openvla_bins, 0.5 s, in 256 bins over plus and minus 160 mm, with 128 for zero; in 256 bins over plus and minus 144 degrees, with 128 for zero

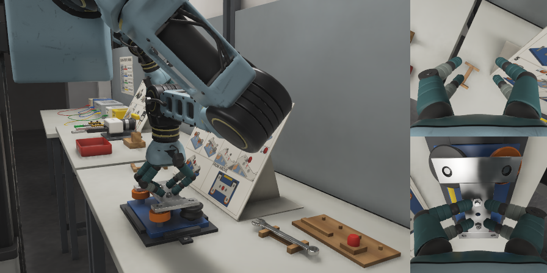R -90 134 834, -3 96 27, -91 9 -41, 15, tips 19 -16 109, 19 16 109, -19 15 109, -19 -16 109. L -126 -109 1230, 30 80 53, 77 12 -63, 56, tips 19 36 131, 19 -36 131, -19 -36 131, -19 36 131. Base. Camera 353, 0 -98 -19

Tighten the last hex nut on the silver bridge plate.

121 130 114 128 78 118 35 128 128 128 128 128 128 128 128 128 128 128 128 128 128 128 128 128 128 128 128 128 128 128 128 128 128 128 128 128 128 128 128 128 128
